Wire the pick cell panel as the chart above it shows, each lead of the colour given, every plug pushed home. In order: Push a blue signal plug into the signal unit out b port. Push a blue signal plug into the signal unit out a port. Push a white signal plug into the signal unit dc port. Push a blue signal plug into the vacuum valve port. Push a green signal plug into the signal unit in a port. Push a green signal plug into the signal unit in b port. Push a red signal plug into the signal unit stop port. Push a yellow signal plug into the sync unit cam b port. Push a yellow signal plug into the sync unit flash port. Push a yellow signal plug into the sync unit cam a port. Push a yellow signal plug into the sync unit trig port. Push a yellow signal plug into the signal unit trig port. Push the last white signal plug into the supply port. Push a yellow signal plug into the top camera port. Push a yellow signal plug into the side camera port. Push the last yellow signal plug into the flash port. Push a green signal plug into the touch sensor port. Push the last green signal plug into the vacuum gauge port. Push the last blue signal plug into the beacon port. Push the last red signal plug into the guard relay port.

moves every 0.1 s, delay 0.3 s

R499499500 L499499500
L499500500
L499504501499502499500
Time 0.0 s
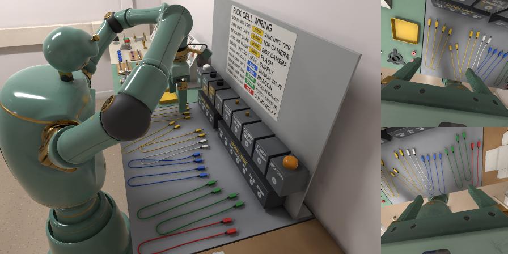C535 R489596417499600505531505405110e467567354 L472615527501600496529496404110e409574557

L498509502497504497500e497516512
R500500500 L496513504495505495500e494525518
L494516508494505493500e490535523
L492517513494505491500e484540525
L490517520495503488500e475544526
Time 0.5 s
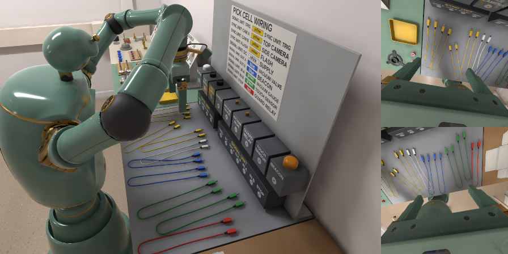C535 R488596417499600505531506405110e467567354 L472617527503600494526493404110e409576559

Re501501501 L486515527497501486500e467544524
L483511533501498485500e461541519
L480507537504495485500e456533514
L477504538507494486500e452527510
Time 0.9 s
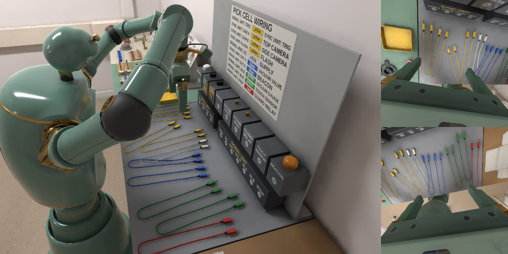C535 R489596417499600505531506405110e467567354 L469624532516598485518483403110e401593570

L476499536510493487500e454519505
L477497532511493490500e461511501
L480495525511494493500e469505499
L485495518509496495500e478501498
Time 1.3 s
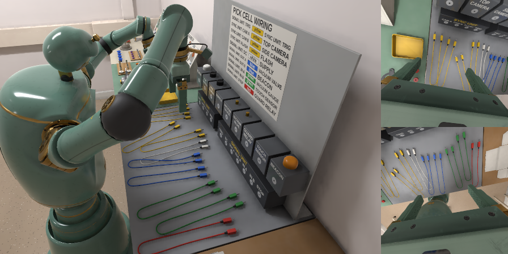C535 R489596417499600505531506405110e467567354 L461628548537592491519483403110e383608576

L492497510505498498500e488501499
L497499504
hold
L499500499500500500500
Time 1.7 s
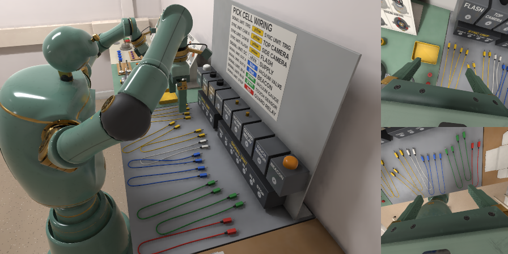C535 R489596417499600505531506405110e467567354 L453626559549587509526495403110e368611576

hold
hold
R499500500
R500502502501501500500 L500499500
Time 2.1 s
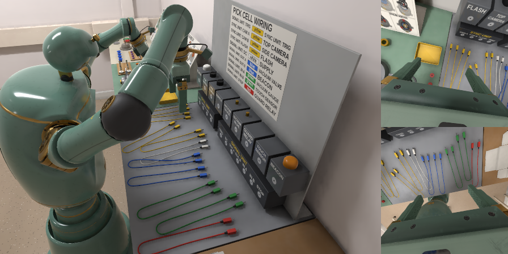C535 R489596417499600505531505405110e467567354 L452625560549587510526497404110e367611576

R500504503501503501500
R501506505502504502500e502502501
R501508508503505503500e501501501
R500510510504506503500e503503501
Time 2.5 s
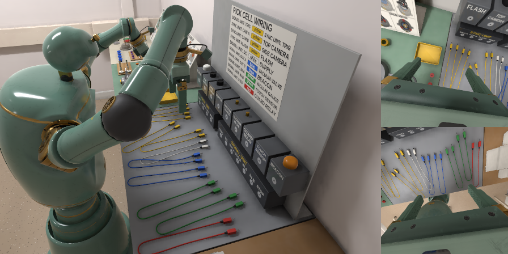C535 R489597417498600506530506405110e468568354 L452625560549587510526497404110e367611576

R499513512504508504500e505506501
R499515514505510505500e506507501
R499516517506512507500e506508500
R497517519507513508500e507508502
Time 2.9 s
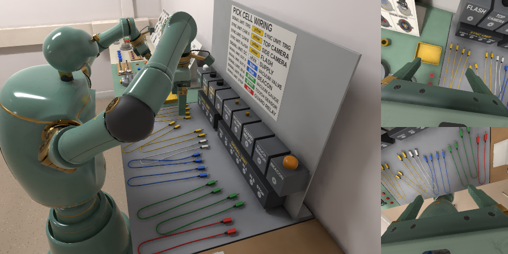C535 R489601421495599510522511403110e469569354 L452625560549587510526496404110e368611576

R495519522508515510500e508510502
R494519525508518512500e508511501
R493518527509521515500e508512501
R491517529509523517500e508513500
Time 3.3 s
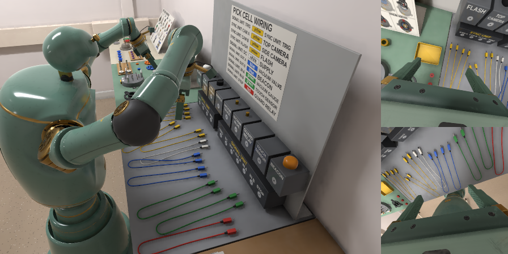C535 R487610430486596522499522403110e472573355 L452625560549587510526496404110e368611576

R490516531509526520500e509514502
R489515534508528524500e509515502
R490513535507531527500e509516502
R492509535506533530500e508517499
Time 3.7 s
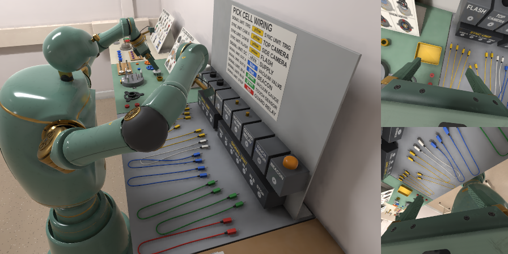C535 R483617442473588540461528412110e476578356 L452625560549587510526497404110e368611576

R493506536506535534500e508518499
R497503536505536538500e508519500
R502499535504537542500e507518500
R507496534503538544500
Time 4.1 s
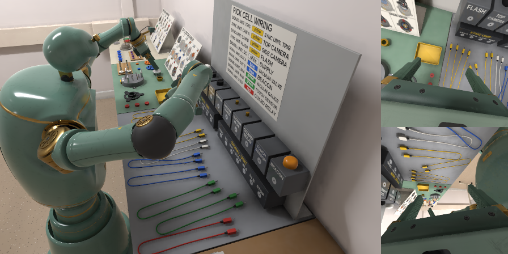C535 R479621456464572559422511439110e479582357 L452625560549587510526496404110e368611576

R513493532502538547500
R519491529503538550500
R525490525503538552500
R531491520504538554500
